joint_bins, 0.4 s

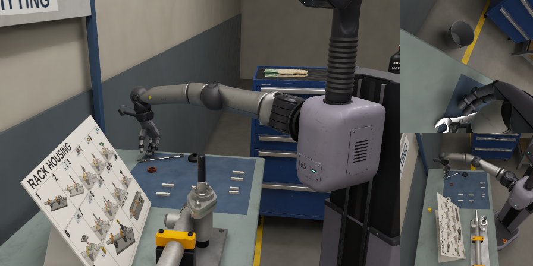R joints 102 75 59 30 109 95 -74, 348 -622 27, 43 41 -81, -79 -26 -55, 19, tips 12 23 105, 20 55 106, 5 55 105, -8 34 56. Torso joints 736. Base. Camera 782 759 572, -41 -86 -31, -90 43 -1

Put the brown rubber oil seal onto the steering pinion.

166 153 127 185 81 126 149 67 128 128 128 128 129 128 128 129 128 128 128 128 128 128 128 128
